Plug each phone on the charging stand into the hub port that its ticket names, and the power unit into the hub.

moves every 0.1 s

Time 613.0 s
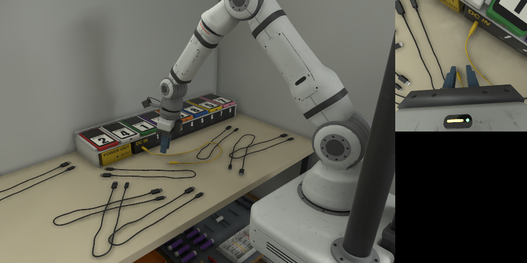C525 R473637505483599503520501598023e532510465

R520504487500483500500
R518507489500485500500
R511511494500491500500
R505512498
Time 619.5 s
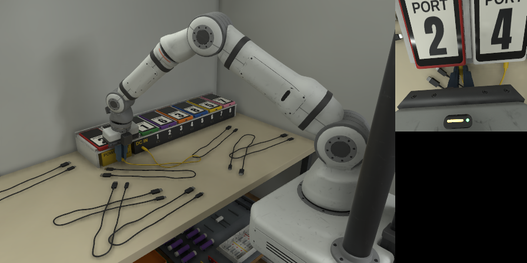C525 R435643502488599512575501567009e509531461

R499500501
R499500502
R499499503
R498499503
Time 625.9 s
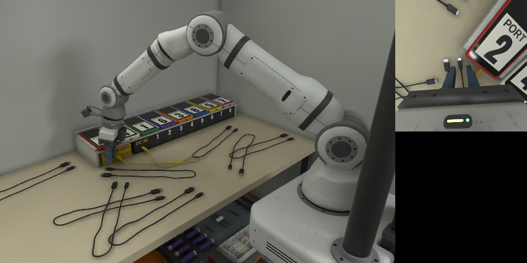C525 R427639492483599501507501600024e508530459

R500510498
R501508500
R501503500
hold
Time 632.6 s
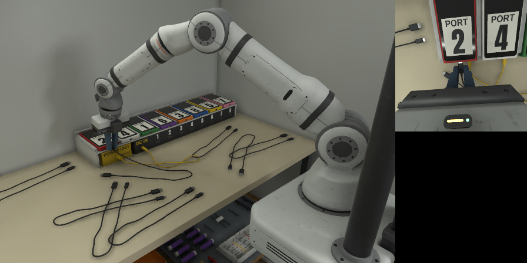C525 R429630498489599512575500566011e509528457

R496500505
R495500505
R496500505
hold
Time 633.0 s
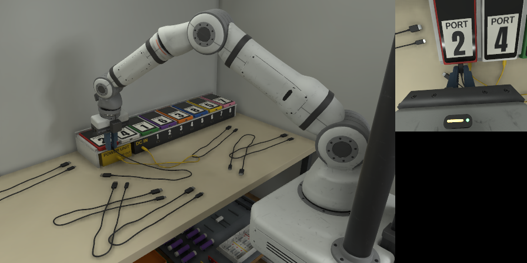C525 R428630499489599512575500566011e509529458

hold
R498500503
R499500502
R500500501
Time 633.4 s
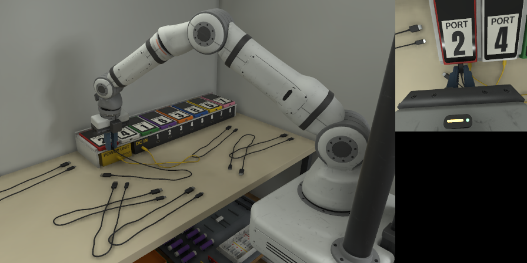C525 R428630499489599512575501567011e509529458

R500500500
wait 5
R501500500
hold
R501500499
hold
hold
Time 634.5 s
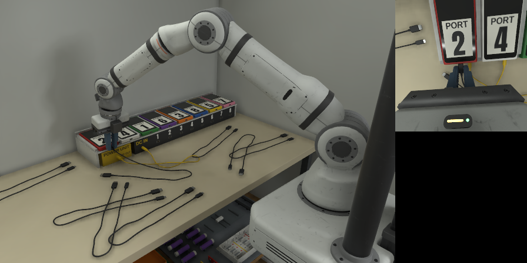C525 R428631499488598513575501567011e510528457

hold
hold
R500500500500500500515
R500500500500500500513
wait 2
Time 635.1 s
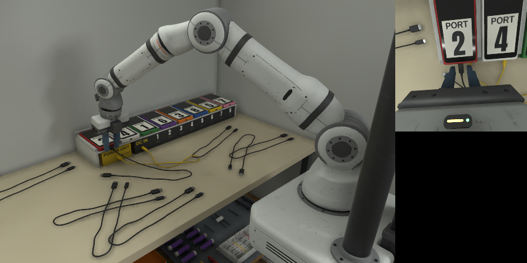C525 R428631499488598513575500566024e510528457

hold
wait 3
R501495499500500500504
R501491497500499500500
R501488494500495500500
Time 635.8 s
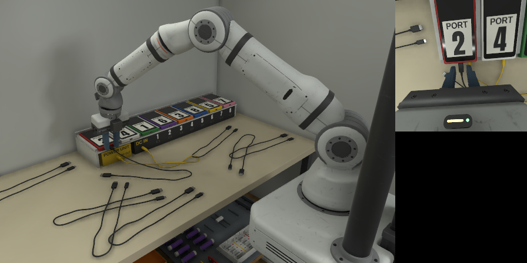C525 R428629498488598513574501567025e510527457

R500490490500489500500
R499494487500485500500
R499498485500483500500
R499500485500482500500
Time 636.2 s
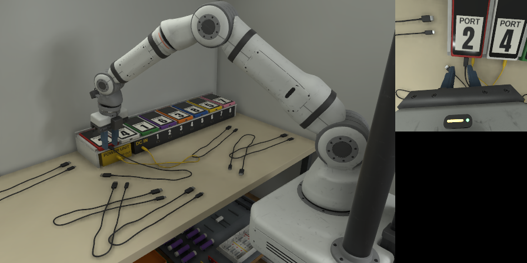C525 R428626494486598511564501577028e512524455

R499501485499482500500
R499501485499482500500
R499501485500482500500
R498502485500482500500
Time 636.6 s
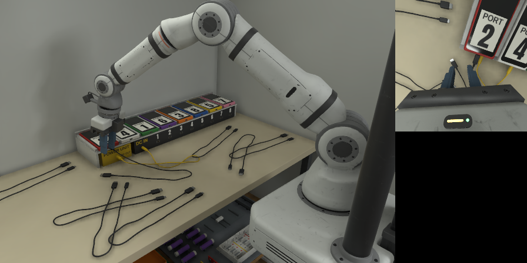C525 R427627488484598506539501592028e512523453

R498505486500482500500
R498511488500482500500
R499517490500482500500
R500525494500485500500
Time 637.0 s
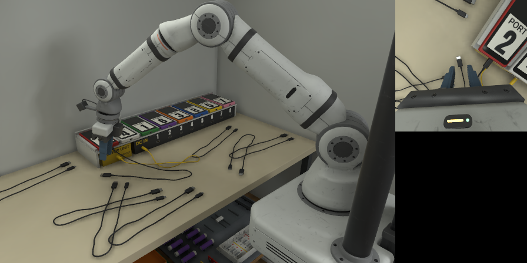C525 R427631483483598502515501599028e511524453

R500530498500488500500
R500527500500493500500
R500517501
R501507501
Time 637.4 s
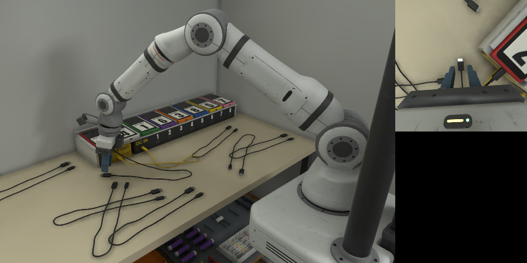C525 R427640482483598500504501600028e508529454

hold
hold
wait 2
R500500499
R500502499
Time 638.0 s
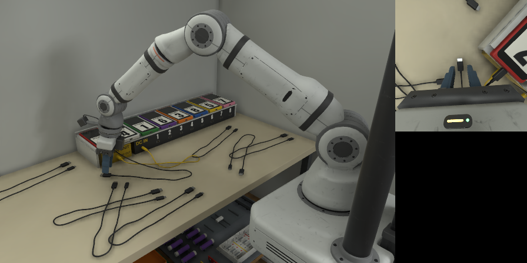C525 R427642482482598500504501600028e507529454

R500504499
R500505499
R500506499
R501506499
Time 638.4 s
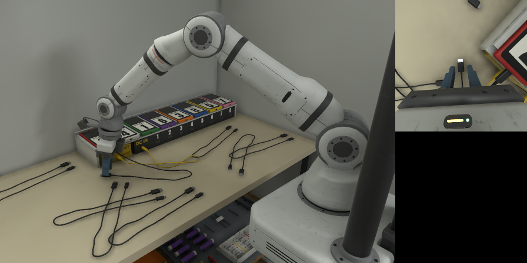C525 R427644482482598500504501600028e507530454

R501506499
R501506498
R500506498
R500505499
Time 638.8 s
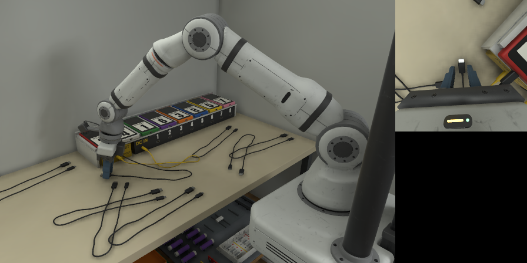C525 R427646481483598500504501600028e506531454

hold
R500501500
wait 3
R500500500500500500472
hold
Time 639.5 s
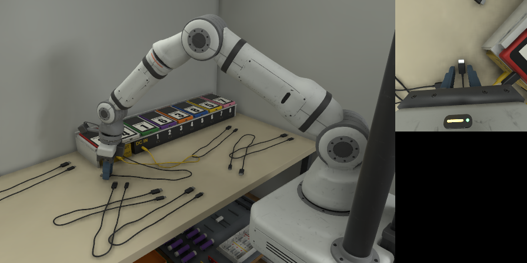C525 R427647481482598500504501600028e506532454

hold
hold
hold
hold
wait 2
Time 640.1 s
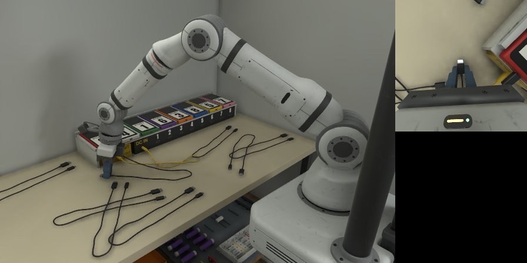C525 R427647481483598500504501600015e506532454

R501495500
R502489499500502500500
R505479496500504500500
R509472493500505500500
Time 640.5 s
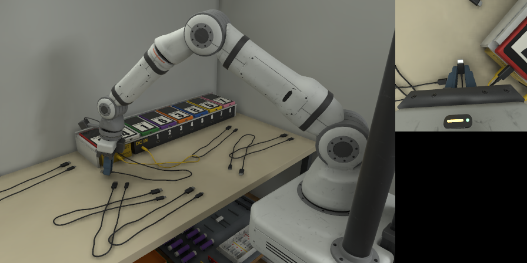C525 R428643481482598500507501600015e507529454

R518469496500507500500
R528472503500510500500
R537479510500511500500
R542487514500511500500
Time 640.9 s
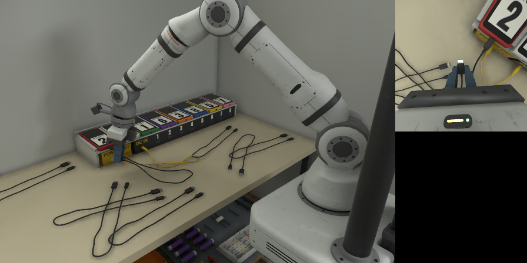C525 R440632482482598503520501598015e516517452

R544493517500511499500
R544496520500511499500
R541498525500511499500
R538500529500511500500
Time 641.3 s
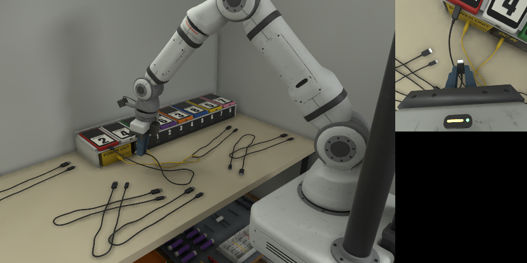C525 R457630491483598506535501594015e526510454

R535502531500511500500
R534503532500510500500
R535504532500510499500
R535504533500511500500
